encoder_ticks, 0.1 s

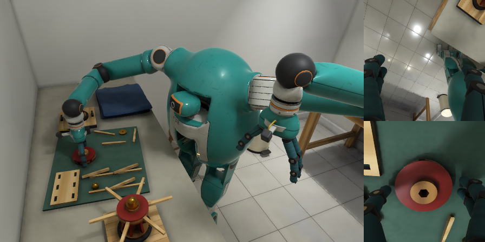R joints 41 66 -39 104 -109 90 -24, 416 -342 34, 0 -1 -100, -45 -90 1, 116, tips 0 -67 145, 12 66 146, -12 66 147. L joints 117 110 -80 125 -58 105 -48, 271 368 367, 0 0 -100, 0 -100 0, 126, tips 0 75 145, 12 -74 147, -12 -74 147. Torso joints 487. Base. Camera 769 502 792, -63 -53 -57, -66 75 4
2511,2796,1600,3231,805,3069,1777,116,0,-67,145,12,66,146,-12,66,147,3381,3303,1140,3465,1384,3237,1505,126,0,75,145,12,-74,147,-12,-74,147,487,0,0,2048

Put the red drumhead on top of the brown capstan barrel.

2507,2793,1597,3228,799,3063,1776,116,0,-67,145,12,66,147,-12,66,147,3381,3303,1140,3465,1384,3238,1505,126,0,75,145,12,-74,147,-12,-74,147,487,0,0,2048
